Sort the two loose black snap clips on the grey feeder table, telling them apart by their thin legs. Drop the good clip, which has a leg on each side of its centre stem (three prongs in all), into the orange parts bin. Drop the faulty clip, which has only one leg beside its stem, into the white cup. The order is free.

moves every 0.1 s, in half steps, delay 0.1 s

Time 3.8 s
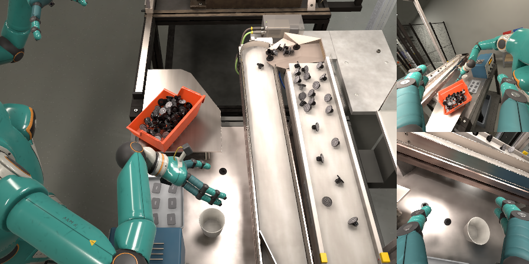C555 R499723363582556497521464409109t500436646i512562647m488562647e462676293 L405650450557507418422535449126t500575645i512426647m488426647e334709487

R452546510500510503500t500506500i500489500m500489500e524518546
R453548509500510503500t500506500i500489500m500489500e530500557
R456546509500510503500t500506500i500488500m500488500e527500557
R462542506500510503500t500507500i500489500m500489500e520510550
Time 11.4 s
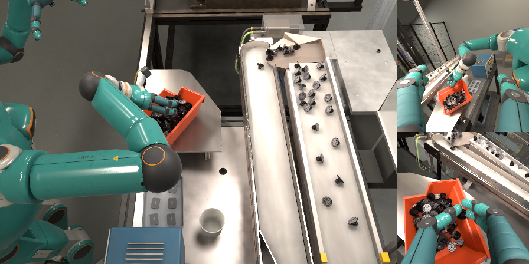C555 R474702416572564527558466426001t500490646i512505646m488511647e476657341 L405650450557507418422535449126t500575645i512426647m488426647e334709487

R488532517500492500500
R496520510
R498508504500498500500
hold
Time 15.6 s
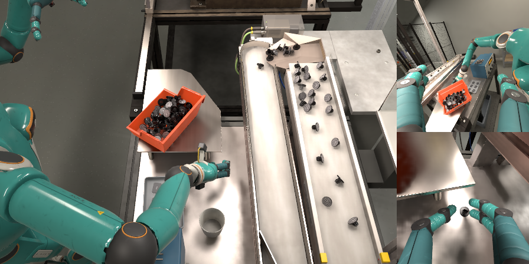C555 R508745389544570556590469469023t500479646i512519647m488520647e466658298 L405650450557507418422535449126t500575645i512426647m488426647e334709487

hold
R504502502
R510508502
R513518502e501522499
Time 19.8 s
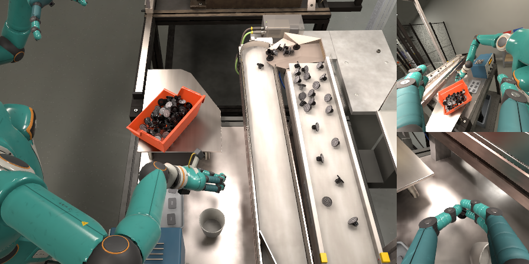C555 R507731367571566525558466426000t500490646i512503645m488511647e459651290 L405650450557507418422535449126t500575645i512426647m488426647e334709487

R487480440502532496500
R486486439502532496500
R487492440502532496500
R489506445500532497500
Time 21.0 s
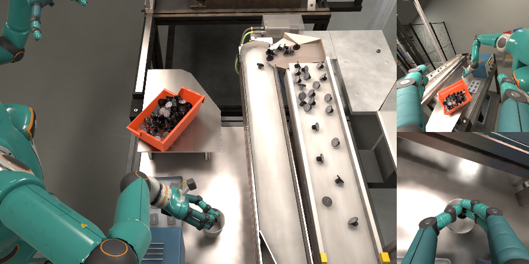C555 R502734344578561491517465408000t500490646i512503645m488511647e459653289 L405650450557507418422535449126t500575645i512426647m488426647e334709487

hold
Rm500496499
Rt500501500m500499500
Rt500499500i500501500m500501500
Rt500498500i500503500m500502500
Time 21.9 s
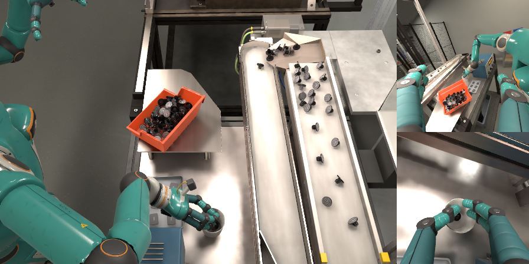C555 R502734344578561492517465408011t500485646i512509645m488516647e459653289 L405650450557507418422535449126t500575645i512426647m488426647e334709487

hold
hold
R500498503
R498492507
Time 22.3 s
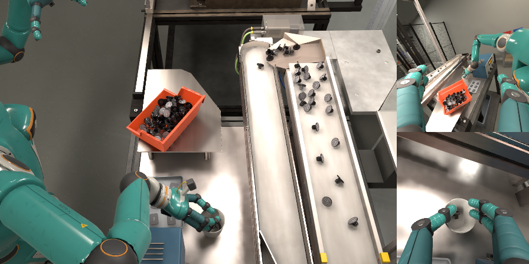C555 R502734344578561492517465408022t500480646i512518646m488519647e459653289 L405650450557507418422535449126t500575645i512426647m488426647e334709487

R497482511
R494464522
R491448534t500496500i500504501m500504500
R489436541t500491500i500510501m500509500
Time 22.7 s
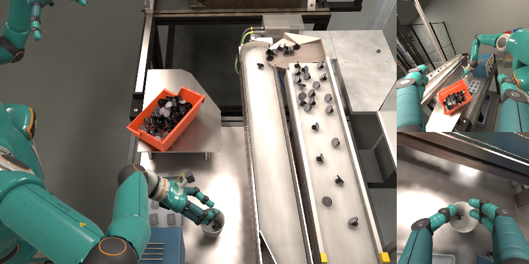C555 R501725350578561492518465408025t500478646i512520647m488521647e460651290 L405650450557507418422535449126t500575645i512426647m488426647e334709487

R489434541t500497500i500504500m500503500
R491444537t500491500i500510500m500509500
R494456528t500498500i500503500m500503500
R495470518t500489500i500511500m500511500
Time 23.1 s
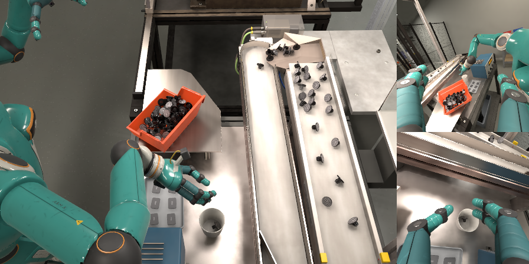C555 R499714357578562492518465408040t500471646i512528647m488528647e461650292 L405650450557507418422535449126t500575645i512426647m488426647e334709487

R497482511t500490500i500510500m500510500
hold
R500498503
hold
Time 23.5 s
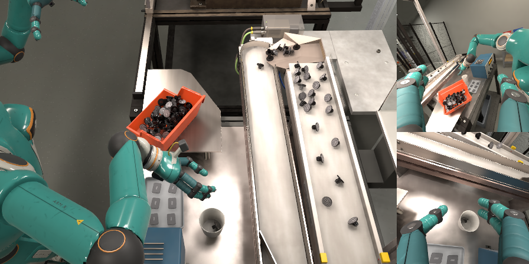C555 R499712359578561492517465408059t500461646i512537647m488537647e462651293 L405650450557507418422535449126t500575645i512426647m488426647e334709487

hold
hold
hold
hold
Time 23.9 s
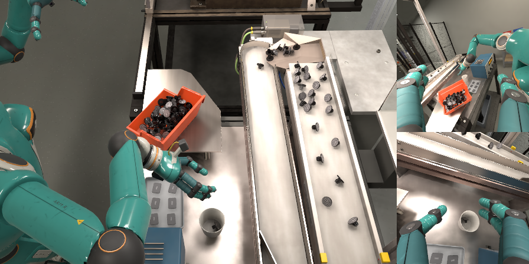C555 R499712359578561492517465408059t500461646i512537647m488537647e462651293 L405650450557507418422535449126t500575645i512426647m488426647e334709487

hold
hold
hold
hold
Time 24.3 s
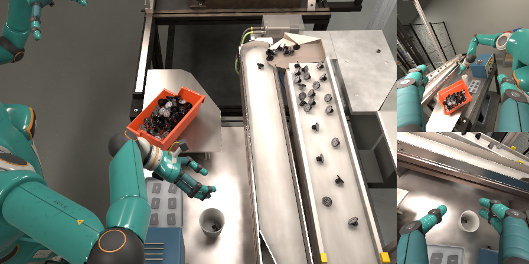C555 R499712359578561492517465408059t500461646i512537647m488537647e462651293 L405650450557507418422535449126t500575645i512426647m488426647e334709487

done
